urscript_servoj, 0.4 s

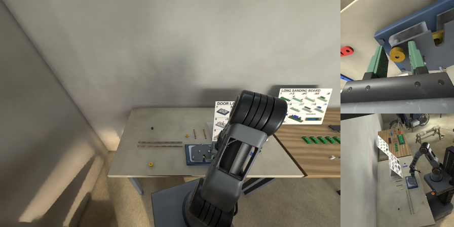R joints 45 24 136 0 21 166, 280 -220 927, 0 0 -100, 51 86 0, 40. Torso joints 582. Base. Camera 20 145 1615, 71 -19 -68, -26 -97 0
servoj([0.7855, 0.4194, 2.3650, -0.0050, 0.3598, 2.8932])
rq_move(147)
set_torso([0.582])
set_base([0.000, 0.000, 0.0000])

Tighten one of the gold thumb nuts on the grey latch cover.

servoj([0.7853, 0.4190, 2.3654, -0.0051, 0.3596, 2.8909])
rq_move(169)
set_base([0.000, 0.000, -0.0005])
